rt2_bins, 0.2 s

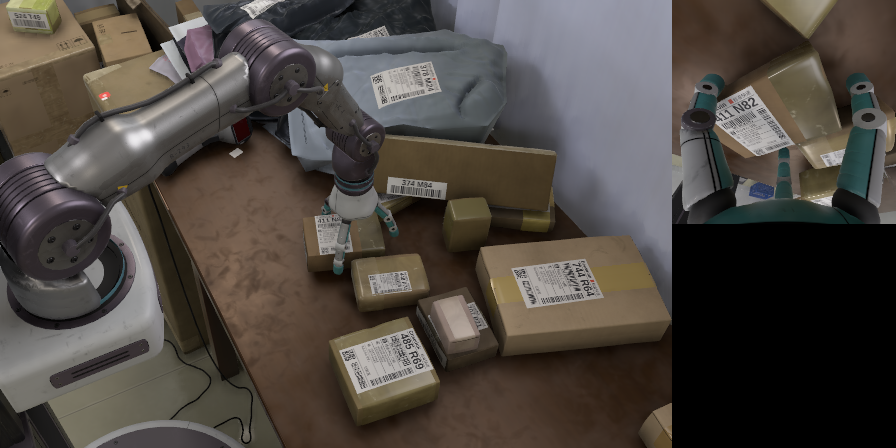R 482 96 36, 0 0 -100, 23 -97 0, 119, tips 0 -67 123, 60 35 123, -59 34 123. Camera 91 -609 993, 30 58 -75, 89 -45 0

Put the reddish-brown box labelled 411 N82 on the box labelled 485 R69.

0 128 128 128 128 128 128 20 128 135 128 122 125 128 134 124 128
